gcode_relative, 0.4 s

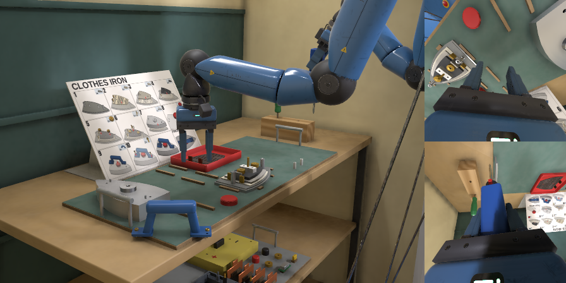R 463 -280 289, 50 8 -86, -17 99 0, 46. L 503 305 104, 0 0 -100, 75 67 0, 52. Base. Camera -165 1154 427, 57 -78 -26, -81 -59 1

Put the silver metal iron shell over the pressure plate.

T1 G91 G1 X0.0 Y0.0 Z0.0 A0.0 B0.0 C0.0 S36.1
T2 G91 G1 X36.3 Y88.7 Z2.0 A-0.2 B0.0 C25.6 S52.2
